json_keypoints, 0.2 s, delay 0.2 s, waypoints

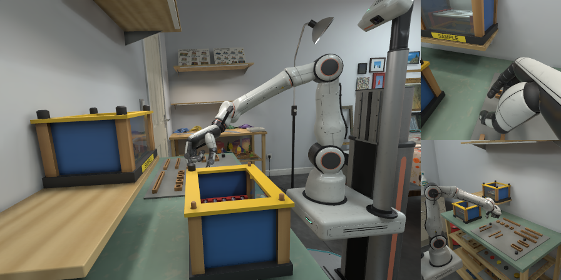R 591 45 97, 5 55 -83, 100 -3 4, 18, tips 22 38 176, 22 94 178, 9 62 106, -14 57 94, -30 56 85. Base. Camera 599 813 342, -7 -98 -18, -100 8 -5
{"arm": {"points": [585.1, -21.5, 196.6, 571.9, 45.1, 95.8, 610.1, 44.0, 97.3], "thumb": [21.5, 38.3, 176.3], "index": [22.0, 93.9, 177.7], "middle": [8.7, 61.8, 105.5], "ring": [-13.7, 57.3, 93.6], "little": [-30.3, 55.8, 84.5]}, "base": [0.0, 0.0, 0.000]}

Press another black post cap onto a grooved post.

{"arm": {"points": [584.7, -43.1, 149.0, 572.6, 33.8, 55.7, 611.0, 32.4, 57.5], "thumb": [21.6, 38.0, 176.0], "index": [21.7, 94.4, 177.7], "middle": [8.5, 61.7, 104.5], "ring": [-13.7, 57.4, 92.8], "little": [-30.0, 55.9, 84.0]}, "base": [0.1, 0.2, -0.001]}
